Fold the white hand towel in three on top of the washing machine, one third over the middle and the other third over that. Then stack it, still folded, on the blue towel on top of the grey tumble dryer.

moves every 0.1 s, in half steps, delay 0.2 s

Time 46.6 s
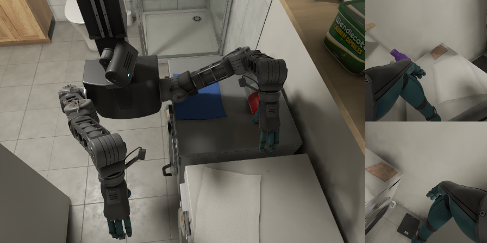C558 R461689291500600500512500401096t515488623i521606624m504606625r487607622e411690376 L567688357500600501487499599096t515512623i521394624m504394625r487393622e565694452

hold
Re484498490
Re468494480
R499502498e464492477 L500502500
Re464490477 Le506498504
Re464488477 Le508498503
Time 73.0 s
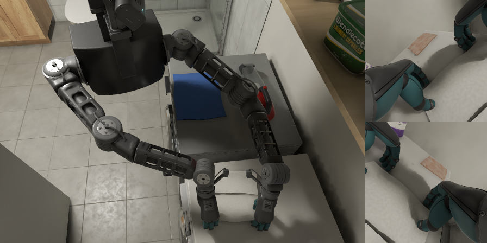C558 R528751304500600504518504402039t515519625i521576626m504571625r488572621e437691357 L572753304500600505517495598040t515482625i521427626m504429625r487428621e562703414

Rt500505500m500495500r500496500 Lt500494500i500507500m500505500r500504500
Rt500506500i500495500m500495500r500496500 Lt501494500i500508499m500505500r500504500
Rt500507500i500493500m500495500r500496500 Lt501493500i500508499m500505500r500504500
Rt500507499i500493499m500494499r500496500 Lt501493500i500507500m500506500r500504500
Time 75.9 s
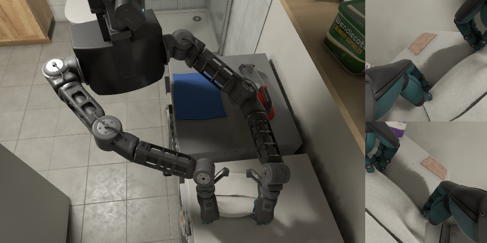C558 R528750304500600505518505402000t513543621i520552625m504554624r487560623e437689357 L572753305500600505517495598001t515468624i521452625m504453625r487453622e563703414

R499490498498500501500m501509499
R501494497
R502496499497500499500t500499500r500501500
hold
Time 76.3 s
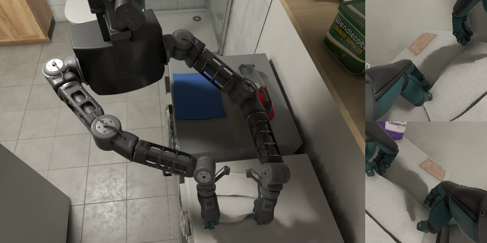C558 R528747304500600504518504402050t515514624i521580626m504580625r488580621e438688357 L572753305500600505517495598001t515468624i521452625m504453625r487453622e563703414

R500500500498500501500
hold
R500502500
R500502500
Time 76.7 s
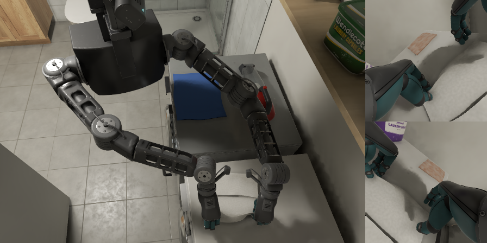C558 R528746304500600503518503402052t515513624i521580626m504581625r488581622e438688358 L572753305500600505517495598001t515468624i521452625m504453625r487453622e563703414

hold
hold
hold
hold
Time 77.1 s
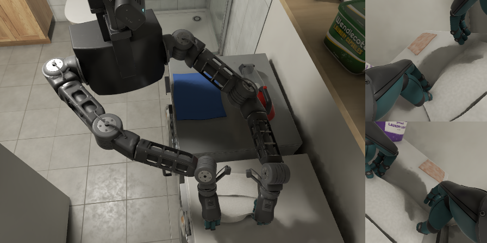C558 R529746303500600503518503402052t515513624i521580626m504581625r488581622e438688358 L572753305500600505517495598001t515468624i521452625m504453625r487453622e563703414

hold
R498502501
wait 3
R499508498498502501500
R505520493
R507526492497502499500
R505524496497504499500
R501520497
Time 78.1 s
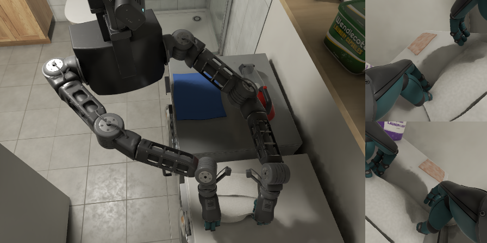C558 R529749302500600502517502401052t515513624i521580626m504581625r488581622e441690361 L572753305500600505517495598001t515468624i521452625m504453625r487453622e563703414

R501514502
R498510501
hold
Rt501501500
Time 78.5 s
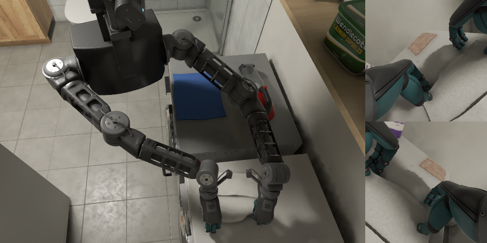C558 R530752302500600501515501401053t514512624i521580626m504581625r488581622e443691363 L572753305500600505517495598001t515468624i521452625m504453625r487453622e563703414

Ri500500499
Rt502502500
hold
Rt502502501
Rm500499500
hold
Rt501505500i500495501m500495500r500495500
Rm500495500
Ri500495500m500495500r500495500
Rt501505500i500494500m500495500r500495500
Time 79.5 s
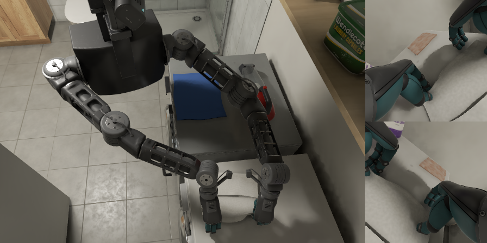C558 R530752302500600502515502401050t514513625i521577625m504578625r488578622e443691363 L572753305500600505517495598001t515468624i521452625m504453625r487453622e563703414

R498508501t501505500i500494500m500495500r500495500
Ri500495500m500495500r500495500
Rt501506500i500494500m500495500r500495500
Ri500494500m500495500r500495500
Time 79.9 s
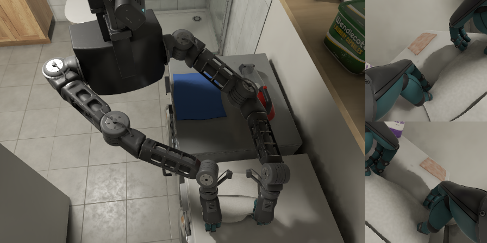C558 R530752302500600502515502401042t514514625i521570626m504571625r488572622e443691363 L572753305500600505517495598001t515468624i521452625m504453625r487453622e563703414

Rt501507500i500494500m500495500r500495500
Rt501507500i500494500m500495500r500495500
Rt501507500i500494500m500495500r500495500
Rt501508500i500494500m500495500r500495500
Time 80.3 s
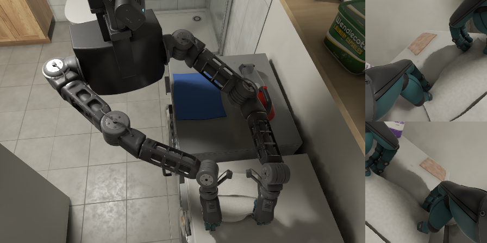C558 R530752302500600502515502401033t514516625i521563626m504565625r488566622e443691363 L572753305500600505517495598001t515468624i521452625m504453625r487453622e563703414

Rt501508500i500493500m500495500r500495500
Rt501504500i500493500m500495500r500495500
R496508502i500493500m500495500r500495500
Ri500493499m500495500r500495500
